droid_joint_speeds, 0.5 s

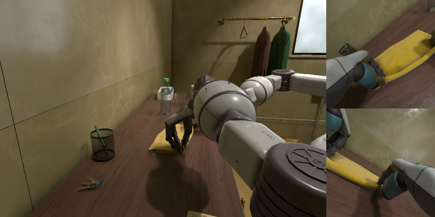R joints 128 9 -97 108 -157 63 -94, 701 328 31, 40 29 -87, 70 51 50, 0, tips 23 46 154, 31 66 155, 6 62 155. L joints -30 85 75 129 64 -86 70, 571 508 27, -7 -6 -100, -81 -58 9, 0, tips 22 -48 154, 32 -68 155, 5 -64 155. Torso joints 278. Camera 22 978 387, 79 -55 -28, -57 -82 0

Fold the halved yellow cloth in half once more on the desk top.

[0.10, -0.09, 0.08, -0.01, 0.29, 0.30, 0.03, 1.00, 0.000, 0.000, 0.000, 0.000, 0.000, 0.000, 0.000, 0.000, 0.000, 0.08, -0.01, 0.04, -0.07, 0.09, 0.07, -0.31, 1.00, 0.000, 0.000, 0.000, 0.000, 0.000, 0.000, 0.000, 0.000, 0.000, 0.000]
